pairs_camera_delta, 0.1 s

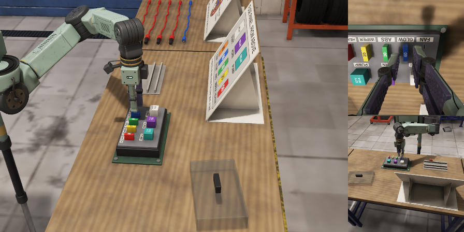R -123 -39 1408, 2 82 58, 10 -58 81, 22. Base. Camera 1757, -2 -82 -58

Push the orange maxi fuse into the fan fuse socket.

position x=-1 y=-6 z=+2 rotation rx=+0.0 ry=-0.4 rz=-0.3
